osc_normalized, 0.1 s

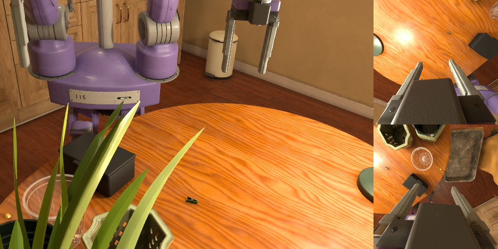R 559 -128 359, 0 0 -100, 0 -100 0, 80. L 467 313 318, -1 0 -100, -1 -100 0, 66. Camera 1129 85 600, -83 15 -53, 13 99 9

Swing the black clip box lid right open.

[-0.006, -0.014, 0.000, 0.000, 0.000, 0.000, -1.00, -0.002, -0.116, -0.060, -0.003, 0.024, -0.056, -0.22]
